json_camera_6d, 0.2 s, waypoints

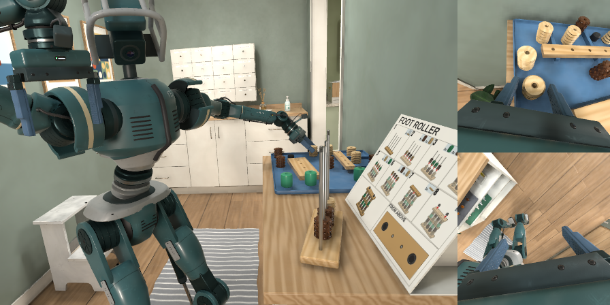R -287 -53 539, 7 97 25, -58 24 -78, 110. L 399 -20 1453, 72 68 -11, -37 25 -89, 60. Base. Camera 408, -7 -97 -25
{"right": {"position": [-0.287, -0.053, 0.539], "rotation": [0.813, 0.089, -0.575, -0.578, 0.239, -0.780], "gripper": 0.110}, "left": {"position": [0.399, -0.020, 1.453], "rotation": [0.585, -0.685, -0.435, -0.370, 0.252, -0.894], "gripper": 0.060}, "base": [0.000, 0.000, 0.000]}

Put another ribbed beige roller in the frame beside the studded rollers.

{"right": {"position": [-0.287, -0.053, 0.539], "rotation": [0.813, 0.089, -0.575, -0.578, 0.239, -0.780], "gripper": 0.110}, "left": {"position": [0.403, -0.014, 1.454], "rotation": [0.584, -0.686, -0.433, -0.368, 0.252, -0.895], "gripper": 0.060}, "base": [0.000, 0.000, 0.000]}
